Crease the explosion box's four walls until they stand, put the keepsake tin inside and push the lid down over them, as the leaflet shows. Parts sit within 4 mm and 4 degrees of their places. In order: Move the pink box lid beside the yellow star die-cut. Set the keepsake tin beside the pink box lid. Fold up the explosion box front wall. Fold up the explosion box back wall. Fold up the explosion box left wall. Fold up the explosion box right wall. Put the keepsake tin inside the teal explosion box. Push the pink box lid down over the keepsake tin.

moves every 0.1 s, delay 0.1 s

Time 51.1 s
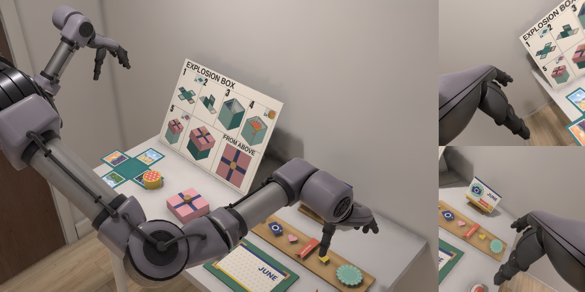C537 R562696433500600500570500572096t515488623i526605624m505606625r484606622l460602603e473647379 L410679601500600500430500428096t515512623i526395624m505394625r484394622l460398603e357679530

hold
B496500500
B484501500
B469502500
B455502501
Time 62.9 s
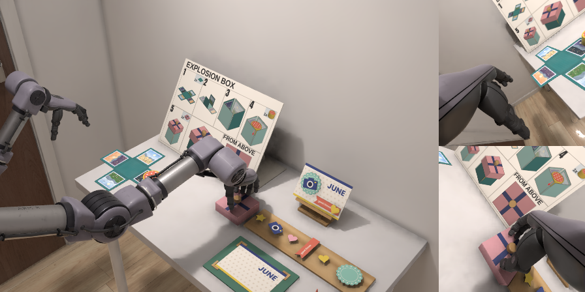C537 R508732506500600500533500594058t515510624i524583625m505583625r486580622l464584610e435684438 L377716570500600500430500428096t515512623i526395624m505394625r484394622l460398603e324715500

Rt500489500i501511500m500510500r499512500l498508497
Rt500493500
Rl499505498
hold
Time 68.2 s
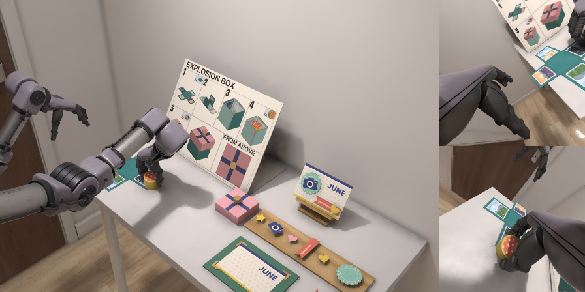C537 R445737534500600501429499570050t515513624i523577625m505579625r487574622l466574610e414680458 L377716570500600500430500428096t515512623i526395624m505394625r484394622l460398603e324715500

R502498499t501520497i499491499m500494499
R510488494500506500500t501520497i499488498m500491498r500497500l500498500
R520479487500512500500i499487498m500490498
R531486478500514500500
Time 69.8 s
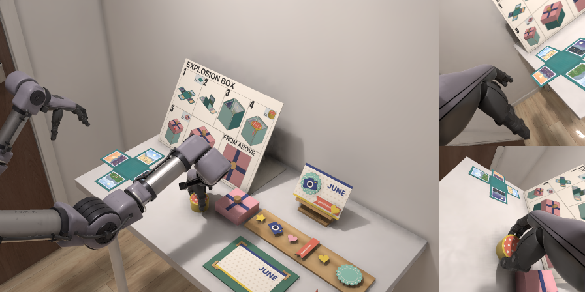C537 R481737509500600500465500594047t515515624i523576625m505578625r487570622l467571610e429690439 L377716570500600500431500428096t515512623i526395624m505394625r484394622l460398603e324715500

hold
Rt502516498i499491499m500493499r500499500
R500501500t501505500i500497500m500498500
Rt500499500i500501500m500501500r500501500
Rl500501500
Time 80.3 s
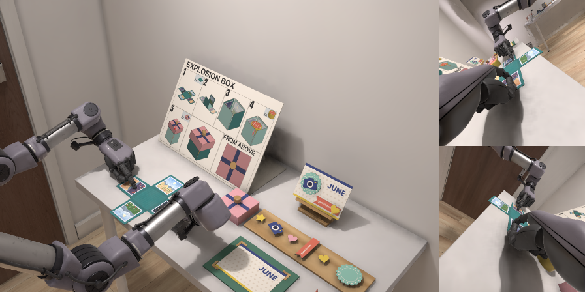C537 R467747491483596521438473574000t533578594i527613621m505540564r489537558l473536554e427705418 L422747541521596484425526560000t533422595i527389621m505460564r489463559l473464555e344702506

Ri499493502
R500500498
R499497499 L498504499
R500483499i499491502 L499505499
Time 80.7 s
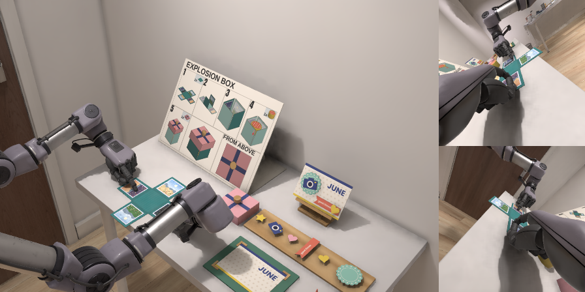C537 R467746489483596521437473573000t533578594i526610621m505540564r489537558l473536554e428705417 L423747539521596484425526561000t533422595i526390621m505460564r489463559l473464555e344703504

R500463500
R501460500i500502499
R501478499i501506499 L499504499501501501500i500505501
Ri501506499 L498504499
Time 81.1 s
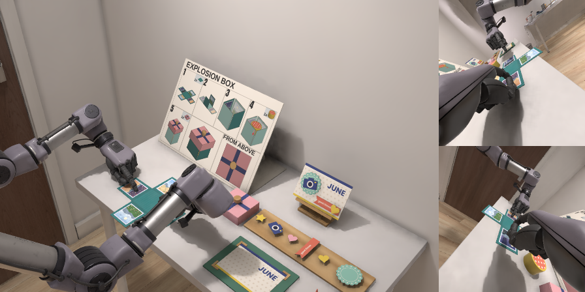C537 R468734489484597520437474573000t533578594i526605622m505540564r489537558l473536554e429704416 L423747539521596483425527561000t533422595i527389621m505460564r489463559l473464555e344703504

Ri500503499
Li499505502
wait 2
R499500499 Li499506503
hold
R499501499
hold
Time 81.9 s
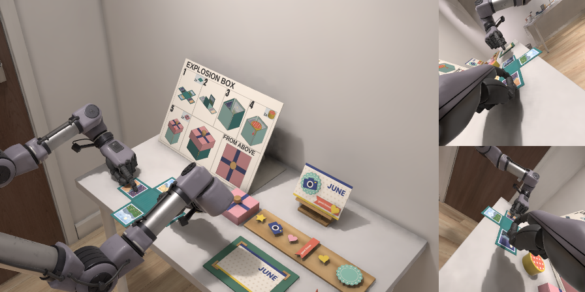C537 R468733489484597520437474573000t533578594i526610621m505540564r489537558l473536554e430704416 L423747539521596483426527561000t533422595i527389621m505460564r489463559l473464555e344703504

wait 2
Rt500493508i500500501m500500501
Rt497472524i500498502m500501503r500501502l500500501
Rt491444531i499496503m500501505r500501504l500500502 Li499506502
Rt484423521i499495503m500503508r500502506l500501504
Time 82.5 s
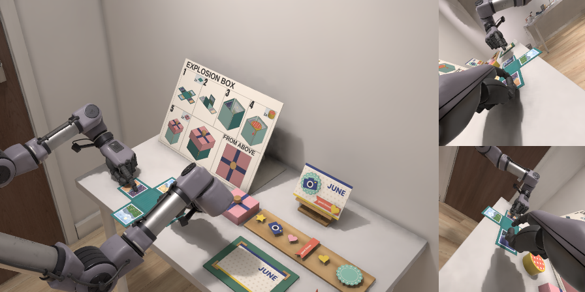C537 R467733489484597520437474573000t532563611i526609623m505541566r489538559l473536555e430704416 L423747539521596483426527561000t533422595i527389621m505460564r489463559l473464555e344703504

Rt486442508m500502507r500502506
Rt490462497m500502505l500501503 Li499507502
Rt496484496
hold
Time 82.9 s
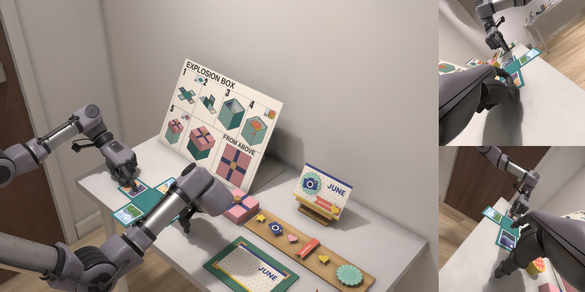C537 R467733489483597520437474573063t517496625i526605625m505543573r489540566l473537558e430704416 L423747539521596483426527561000t533422595i526390621m505460564r489463559l473464555e344703504

hold
hold
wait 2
R499502513497507500500t500505501i500495501
R498503527494514499500t499509501i499492501
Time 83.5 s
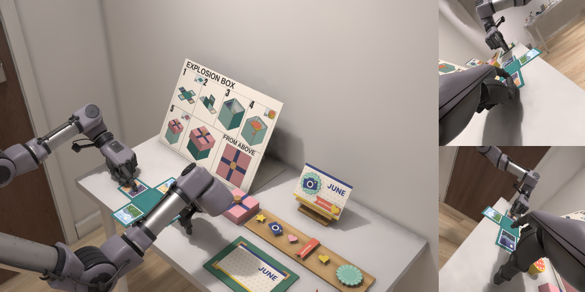C537 R467733489484597520437474573071t515488623i526605625m505543574r489540566l473537559e430704416 L423747539521596483426527561000t533422595i526390621m505460564r489463559l473464555e344703504

R498504535493516498500t500511501i499490501
R499504534493517497500t500511500i499490500
R499504534493517497500t500511495i499490496
R498505535493517497500t500511489i499490491
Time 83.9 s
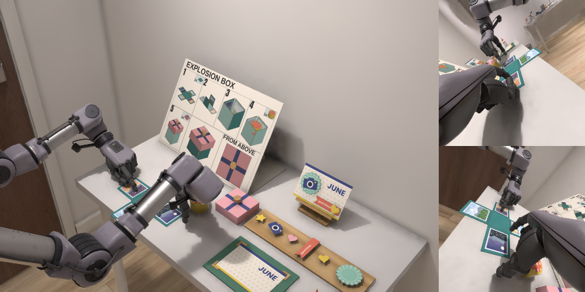C537 R467735500488598515451481585056t515498624i525595626m505543574r489540566l473537559e424704426 L423747539521596483426527561000t533422595i526390621m505460564r489463559l473464555e344703504

R499505535493517496500t500511486i499490488
R500504535493517496500t500509489i499491488
R500503535493517497500t500503494i500496493
R500503534493517497500t500503497i500497496
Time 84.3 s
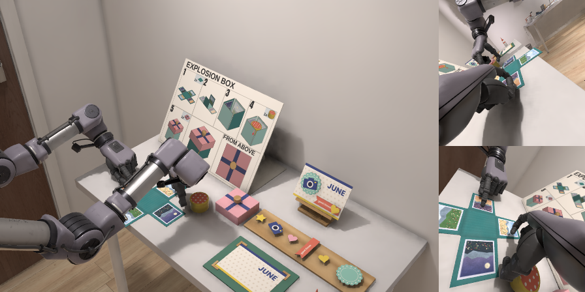C537 R467737516495600505477494597031t515515611i524579613m505543574r489540566l473537559e418699439 L423747539521596483426527561000t533422595i526390621m505460564r489463559l473464555e344703504

R499503536493518497500t500504499i500496499m500500499r500500499
R499503535493516497500t500500499i500499500m500500501r500501500
R500502528495510497500t499500500m500500501r500501500 Li499507503
R500501518t500499500i500501500r500500501
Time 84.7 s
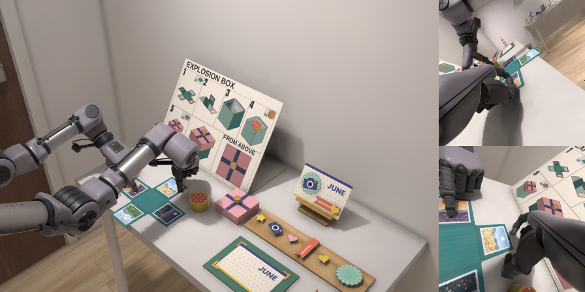C537 R468738528498600497498503600026t516518608i523575610m505544574r489540566l473537559e415689451 L423747539521596483426527561000t533422595i526390621m505460564r489463559l473464555e344703504

R499501508500501499500
Rm500500499
hold
hold
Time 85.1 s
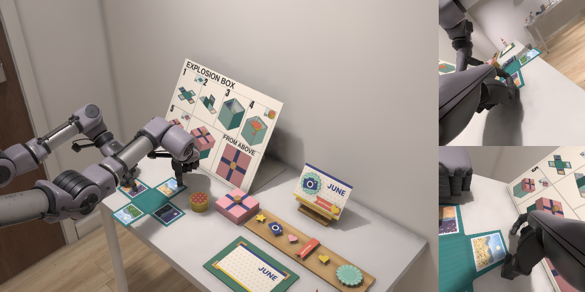C537 R468739535499600494504506600027t515517608i524575610m505544575r489540567l473537559e415683455 L423747539521596483426527561000t533422595i526390622m505460564r489463559l473464555e344703504

R499510499
R498519499 Li499506502
R497519498
R497511499
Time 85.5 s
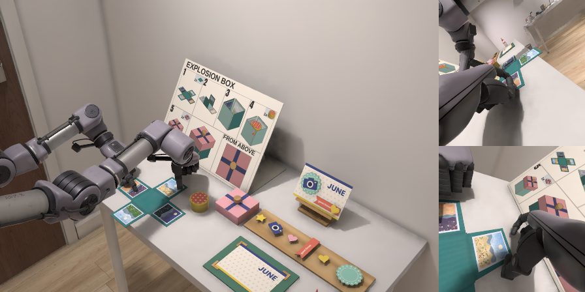C537 R467743535499600494504506600027t515517608i524575610m505543574r489540567l473537559e415684455 L423747539521596483426527561000t533422595i526390622m505460564r489463559l473464555e344703504

R494505497
R491503495 Li499507502
R491502496
R494501498
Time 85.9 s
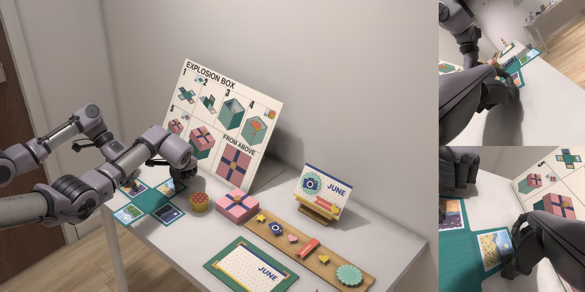C537 R465745534500600494504506600027t515517608i524575609m505543574r489540567l473537559e413687454 L423747539521596483426527561000t533422595i526390621m505460564r489463559l473464555e344703504

R496500499
R496498500
R496494499
R496491499 Li499506502
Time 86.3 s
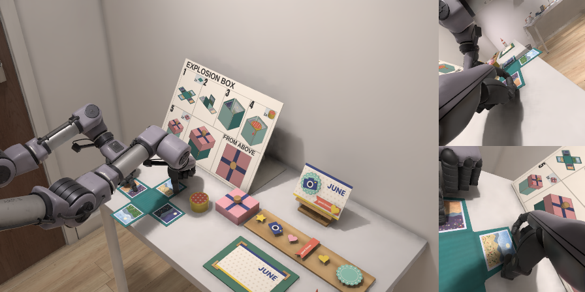C537 R465744534500600494505506600028t515517608i524577610m505543574r489540567l473537559e412688453 L423747539521596483426527562000t533422595i526390621m505460564r489463559l473464555e344703504

R495489498
R494486497i500498500
R492484495500499501500 Li499505502
R491484492500498502500
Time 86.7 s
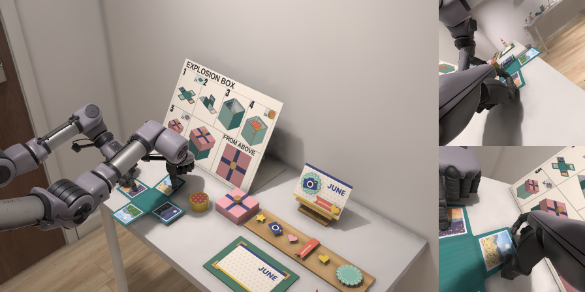C537 R464739534500600494505506600028t515517608i524577610m505543574r489540567l473537559e410689453 L423747539521596483426527562000t533422595i526390621m505460564r489463559l473464555e344703505

R490484490500497503500i500497499
R491486489499496503500
R497490493499499500500
R507496497499503498500
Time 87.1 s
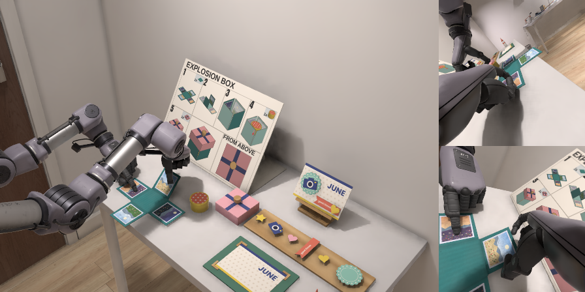C537 R460731530497600495501505600027t515517608i524575609m505543574r489540567l473537559e408692452 L423747539521596483426527562000t533422595i526390621m505460564r489463559l473464555e344703505

R518507499499503498500
R525517498
R522523497i500501500 Li499507502
R516522498
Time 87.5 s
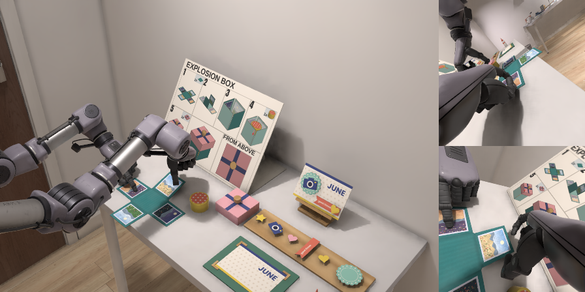C537 R467734530499600494504506600026t515517608i523574609m505543574r489540567l473537559e412690452 L423747539521596483426527561000t533422595i527389621m505460564r489463559l473464555e344703505

R508514499
hold
R499501500
hold
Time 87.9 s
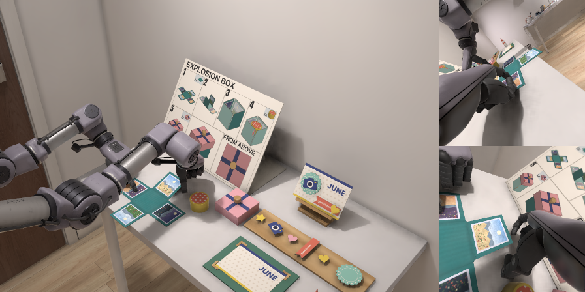C537 R471740529499600494504506600027t515517608i523575609m505543574r489540567l473537559e416687451 L423747539521596483426527561000t533422595i526390621m505460564r489463559l473464555e344703504

hold
hold
R498504500500499500500
R496507499
R493507495
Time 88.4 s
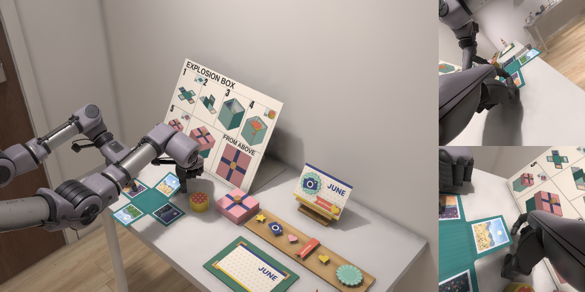C537 R471740529500600494504506600027t515517608i523575609m505543574r489540567l473537559e416688451 L423747539521596483426527561000t533422595i526390621m505460564r489463559l473464555e344703504

R491504491 Li499506503
R491493491500499501500
R493482493500498502500
R494478493500497503500 Li499506502
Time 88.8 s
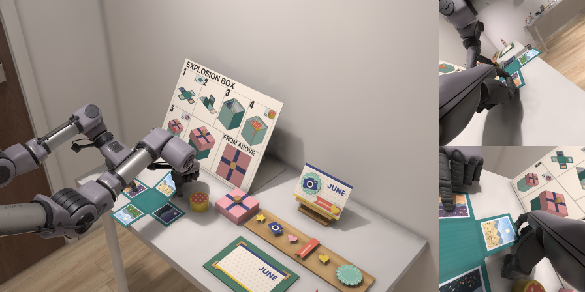C537 R468742527499600494503506600027t515517608i523575609m505543574r489540567l473537559e413693449 L423747539521596483426527561000t533422595i526389621m505460564r489463559l473464555e344703505

R492481491500496503500 Li499505502
R489484489500496504500
R487486488500496504500
R485489487500496504500 Li499507502
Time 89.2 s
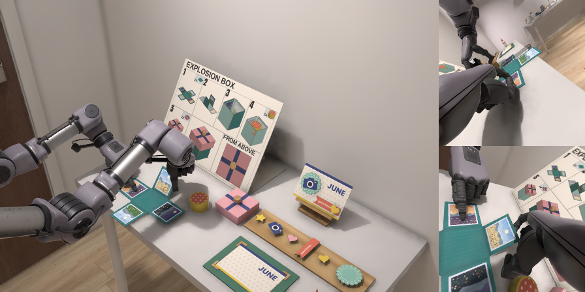C537 R464733523496600494498505600027t515517608i524575609m505543574r489540567l473537559e411695448 L423747539521596483426527561000t533422595i527389622m505460564r489463559l473464555e344703505

R484493486500496504500i500500501
R483495486499496504500
R483498486499496504500
R482502486499496505500
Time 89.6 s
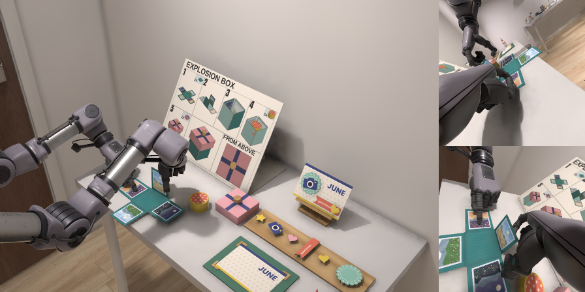C537 R457729517491599494492505600027t515517608i524576610m505543574r489540567l473537559e408699445 L423747539521596483426527561000t533422595i526390621m505460564r489463559l473464555e344703505

R482506485500496505500 Li499506501
R484510486500495504500
R487514487499495504500i500500499
R490518490499496505500 Li499506502
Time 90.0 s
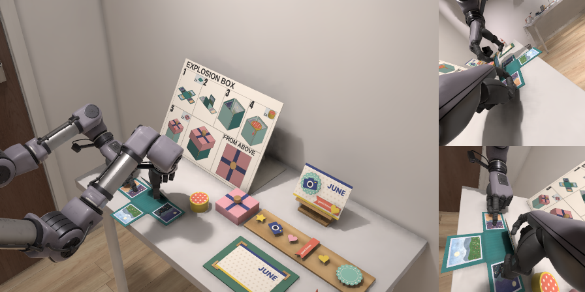C537 R450731512486599493486505599027t515517608i524576610m505543574r489540567l473537559e405704441 L423747539521596483426527561000t533422595i526390621m505460564r489463559l473464555e344703505

R492520491499496504500
R494519493
R495517495500499501500
R497516497 Li499506503
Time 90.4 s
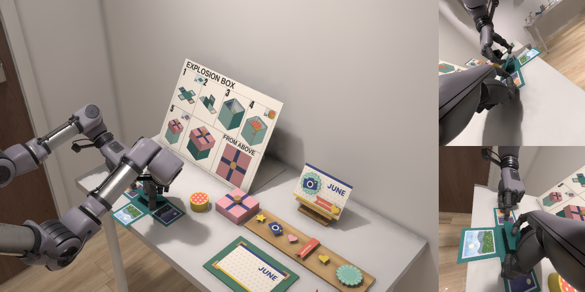C537 R446738508481598491480505598027t515517608i524576609m505543574r489540567l473537559e404707438 L423747539521596483426527561000t533422595i527390620m505460564r489463559l473464555e344703504

R499515499
R500511500 Li499508503
R500507499i500500501
hold
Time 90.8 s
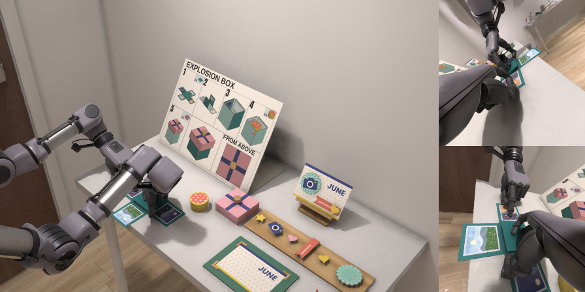C537 R445743508481598492480504598027t515517608i523574608m505543574r489540567l473537559e403708437 L423747539521596483426527561000t533422595i527389621m505460564r489463559l473464555e344703504

R501504498i500502503
R502497499499500499500 Li499507503
R503487501499500498500i500503504
R503480503500500497500
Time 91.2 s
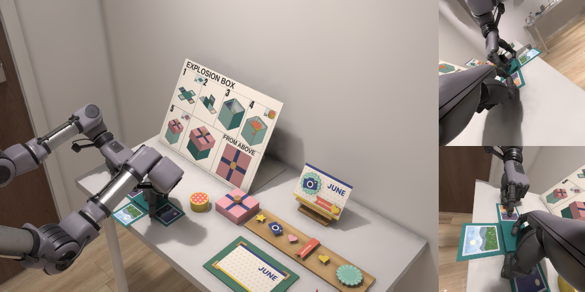C537 R446743508481598492479504598027t515517608i523575609m505543574r489540567l473537559e403708437 L423747539521596483426527561000t533422595i526390621m505460564r489463559l473464555e344703504

R504477505501500497500i500501500
R504478505502501497500i500499499
R505477505501501496500 Li499507502
R501474502501500497500i500499499 Li499506502
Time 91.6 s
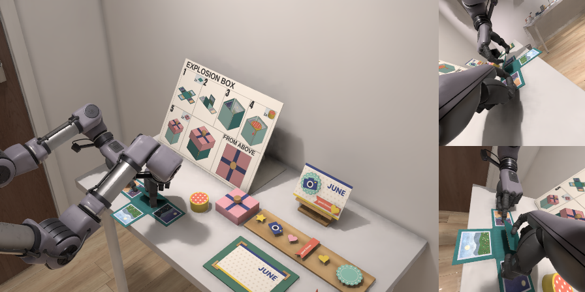C537 R448734510485599494480503598028t515517608i524576610m505543574r489540567l473537559e403706439 L423747539521596483426527561000t533422595i526390622m505460564r489463559l473464555e344703505

R498474498
R498490498500500499500 Li499507502
R501507501
R506510506
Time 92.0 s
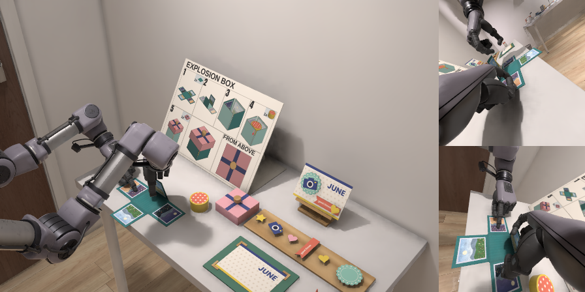C537 R448725510489599495481503598027t515517608i524575610m505543574r489540567l473537559e403704442 L423747539521596483426527561000t533422595i526390621m505460564r489463559l473464555e344703505

R511504510
R510500510
R507500506
R503500502
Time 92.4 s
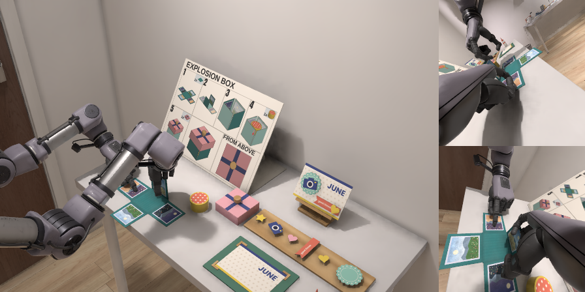C537 R451728513489599494480503598027t515517608i524575609m505543574r489540567l473537559e406702443 L423747539521596483426527561000t533422595i526390621m505460564r489463559l473464555e344703504

hold
hold
hold
R498491498t500497501i500503501
R496484496501499500500t500494506i501506506
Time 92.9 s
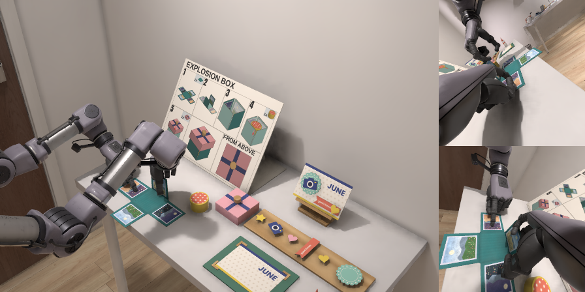C537 R452728514489599494480503598027t515517608i524575609m505543574r489540567l473537559e407701443 L423747539521596483426527561000t533422595i526390621m505460564r489463559l473464555e344703504

R488490493506496502500t500491510i501509510
R479501489512493504500t500493510i501508510
R475507486515492504500
R475507486515492504500
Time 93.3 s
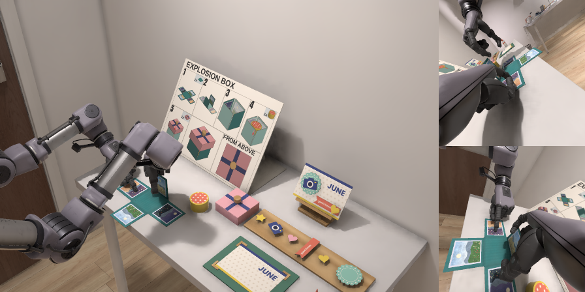C537 R447724512487599503475494597041t515509618i524585619m505543574r489540567l473537559e405705440 L423747539521596483426527561000t533422595i526390621m505460564r489463559l473464555e344703504

R474508486515491504500t500499501
R475508486515491504500
R475509486515491504500
R476509487515491505500 Li499507503
